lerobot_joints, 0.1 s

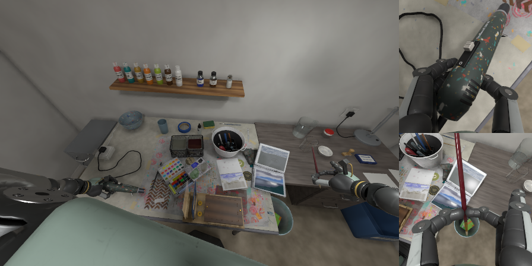R joints 18 86 -44 111 -22 -5 157, 542 -397 293, 63 30 -72, 55 -83 13, 1, tips 0 -11 129, 23 87 142, 0 8 130, -23 79 145. L joints 23 89 -102 87 13 11 130, 256 588 77, 40 -16 -90, -74 -63 -22, 29, tips 0 26 145, 23 -22 146, 0 -21 147, -23 -24 147. Torso joints 896. Base. Head 17 49. Camera 127 24 880, 63 20 -75, 30 -95 0
{"right_j1.pos": 17.5, "right_j2.pos": 86.2, "right_j3.pos": -44.4, "right_j4.pos": 110.6, "right_j5.pos": -21.7, "right_j6.pos": -4.9, "right_j7.pos": 156.5, "right_grip.pos": 1, "right_thumb_x.pos": 0.0, "right_thumb_y.pos": -11.3, "right_thumb_z.pos": 128.8, "right_index_x.pos": 23.0, "right_index_y.pos": 86.6, "right_index_z.pos": 141.6, "right_middle_x.pos": 0.0, "right_middle_y.pos": 7.5, "right_middle_z.pos": 130.4, "right_ring_x.pos": -23.0, "right_ring_y.pos": 78.6, "right_ring_z.pos": 145.2, "left_j1.pos": 22.5, "left_j2.pos": 88.9, "left_j3.pos": -101.8, "left_j4.pos": 87.2, "left_j5.pos": 13.3, "left_j6.pos": 10.5, "left_j7.pos": 130.3, "left_grip.pos": 23, "left_thumb_x.pos": 0.0, "left_thumb_y.pos": 25.8, "left_thumb_z.pos": 145.0, "left_index_x.pos": 23.0, "left_index_y.pos": -21.6, "left_index_z.pos": 146.4, "left_middle_x.pos": 0.0, "left_middle_y.pos": -21.1, "left_middle_z.pos": 146.6, "left_ring_x.pos": -23.0, "left_ring_y.pos": -23.8, "left_ring_z.pos": 146.8, "t1.pos": 895.9, "forward.pos": 0.0, "left.pos": 0.0, "turn_left.pos": 0.0, "pan.pos": 17.3, "tilt.pos": 48.8}

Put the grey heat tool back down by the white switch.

{"right_j1.pos": 17.5, "right_j2.pos": 86.2, "right_j3.pos": -44.5, "right_j4.pos": 110.6, "right_j5.pos": -21.7, "right_j6.pos": -4.9, "right_j7.pos": 156.5, "right_grip.pos": 0, "right_thumb_x.pos": 0.0, "right_thumb_y.pos": -4.9, "right_thumb_z.pos": 124.9, "right_index_x.pos": 23.0, "right_index_y.pos": 88.5, "right_index_z.pos": 140.0, "right_middle_x.pos": 0.0, "right_middle_y.pos": -5.0, "right_middle_z.pos": 122.0, "right_ring_x.pos": -23.0, "right_ring_y.pos": 78.6, "right_ring_z.pos": 145.2, "left_j1.pos": 21.9, "left_j2.pos": 87.5, "left_j3.pos": -102.2, "left_j4.pos": 85.4, "left_j5.pos": 14.3, "left_j6.pos": 10.9, "left_j7.pos": 130.7, "left_grip.pos": 21, "left_thumb_x.pos": 0.0, "left_thumb_y.pos": 23.5, "left_thumb_z.pos": 144.3, "left_index_x.pos": 23.0, "left_index_y.pos": -20.8, "left_index_z.pos": 146.1, "left_middle_x.pos": 0.0, "left_middle_y.pos": -21.0, "left_middle_z.pos": 146.6, "left_ring_x.pos": -23.0, "left_ring_y.pos": -23.7, "left_ring_z.pos": 146.7, "t1.pos": 895.9, "forward.pos": 0.0, "left.pos": -0.1, "turn_left.pos": 0.0, "pan.pos": 17.1, "tilt.pos": 48.8}
